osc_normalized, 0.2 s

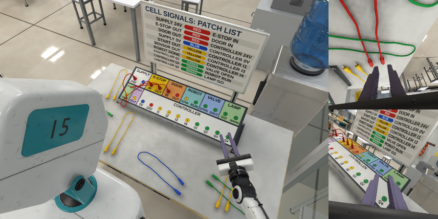R 571 -282 172, 85 49 -17, 52 -80 29, 23. L 571 498 50, 66 12 -74, -18 98 0, 23. Base. Camera 15 -272 981, 55 29 -79, 47 -88 0

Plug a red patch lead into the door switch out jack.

[0.000, 0.000, 0.000, 0.000, 0.000, 0.000, 0.64, 0.045, 0.015, -0.111, -0.001, 0.013, 0.021, 0.63, 0.000, 0.000, 0.000]
